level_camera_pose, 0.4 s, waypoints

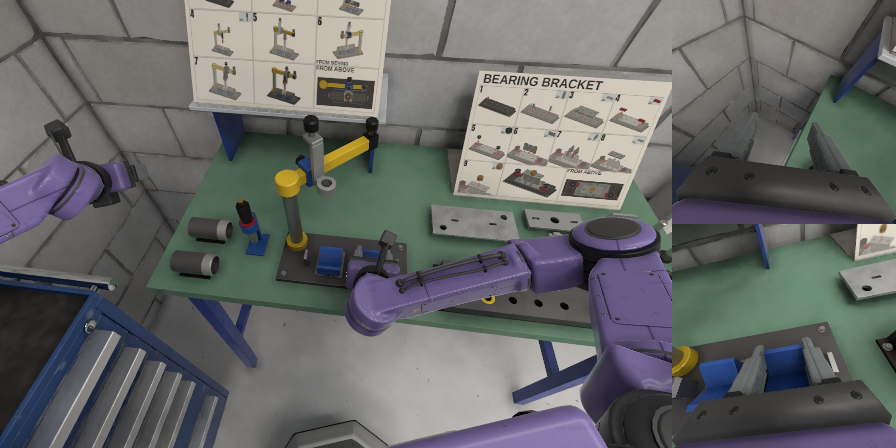R 80 602 377, 11 57 81, 99 0 -13, 50. L -437 464 481, -21 62 76, 96 0 27, 70. Base. Head -11 52. Camera 643, 0 79 61, 100 0 0
R520650344511557581599500487050 L391616370479562576596500527070 B500500500 E500500

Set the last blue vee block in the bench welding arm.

R520652344511558581599500487040
